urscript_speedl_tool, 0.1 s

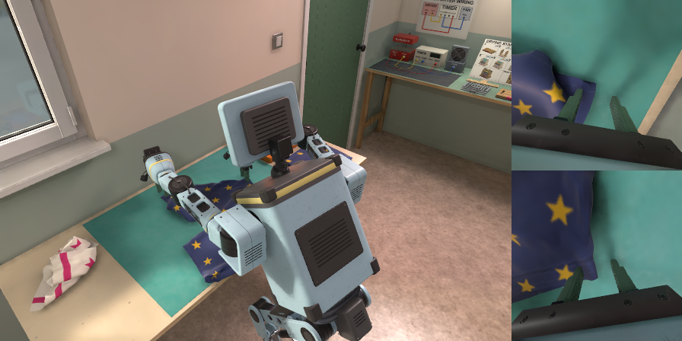R -77 1069 1435, 2 100 -7, -39 7 92, 50. L -468 1067 1322, 5 100 -5, -73 7 68, 50. Base. Camera 1091, -1 58 81, 100 2 0

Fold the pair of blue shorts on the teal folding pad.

speedl(in_tool([0.000, 0.001, 0.014, 0.00, 0.00, 0.00]), a=5) # right
rq_move(139) # right
speedl(in_tool([-0.001, 0.000, 0.013, 0.00, 0.00, 0.00]), a=5) # left
rq_move(138) # left
set_base([0.000, 0.000, 0.00])
